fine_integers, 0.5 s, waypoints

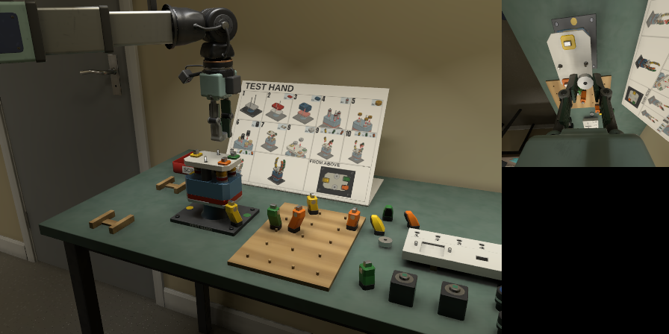R 596 -353 203, 0 0 -100, 100 -3 0, 25. Base. Camera -176 -850 456, 82 45 -35, 47 -88 -2
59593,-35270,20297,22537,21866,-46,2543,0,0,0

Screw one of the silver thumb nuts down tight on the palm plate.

59638,-34324,19007,22136,22362,76,148,0,5,3
